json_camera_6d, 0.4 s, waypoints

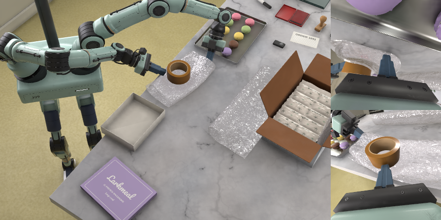R -12 -170 1973, 89 36 27, -13 78 -61, 0. L 190 -206 2007, -26 93 26, 91 33 -26, 0. Camera 2392, 0 -61 -79
{"right": {"position": [-0.012, -0.170, 1.973], "rotation": [0.431, -0.507, -0.746, -0.132, 0.783, -0.608], "gripper": 0.000}, "left": {"position": [0.190, -0.206, 2.007], "rotation": [0.323, -0.168, 0.931, 0.909, 0.330, -0.256], "gripper": 0.000}}

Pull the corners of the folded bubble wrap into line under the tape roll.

{"right": {"position": [-0.018, -0.170, 1.977], "rotation": [0.439, -0.503, -0.745, -0.132, 0.784, -0.607], "gripper": 0.000}, "left": {"position": [0.191, -0.203, 2.010], "rotation": [0.321, -0.170, 0.932, 0.909, 0.333, -0.252], "gripper": 0.000}}
